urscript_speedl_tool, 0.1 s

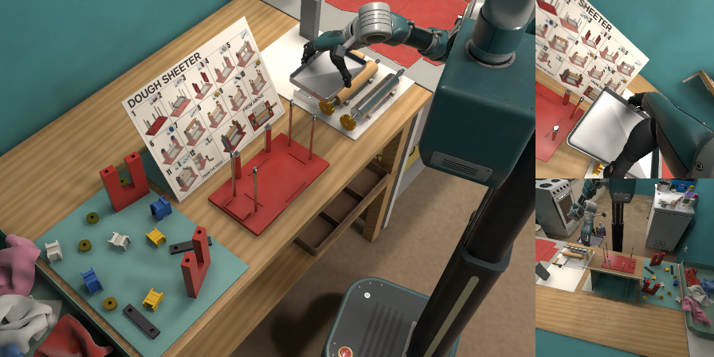R 146 990 1083, 0 100 1, -76 0 65, 96, tips 15 -23 117, 21 109 122, 4 108 123, -12 108 121, -28 105 102. Base. Camera 1220, 0 80 60, 100 0 0

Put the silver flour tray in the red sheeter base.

speedl(in_tool([0.200, -0.019, -0.002, 0.00, 0.00, 0.00]), a=5)
rq_move(0)
set_thumb([0.000, 0.000, 0.000])
set_index([0.000, 0.000, 0.000])
set_middle([0.000, 0.000, 0.000])
set_ring([0.000, 0.000, 0.000])
set_little([0.000, 0.000, 0.000])
set_base([0.000, 0.000, 0.00])
